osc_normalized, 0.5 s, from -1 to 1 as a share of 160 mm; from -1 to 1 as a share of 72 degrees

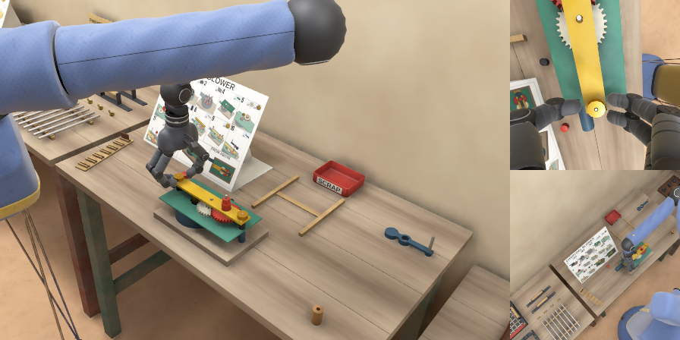R 527 -123 97, -1 0 -100, -100 8 1, 39, tips 0 -33 159, 15 28 159, -15 30 160. Base. Camera -59 -1086 889, 55 62 -56, 76 -65 4

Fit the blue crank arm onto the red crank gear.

[-0.001, -0.001, 0.065, 0.000, 0.000, 0.000, 0.40, 0.000, 0.010, 0.000, 0.000, -0.014, 0.006, 0.000, -0.007, 0.000, 0.000, 0.000, 0.000]
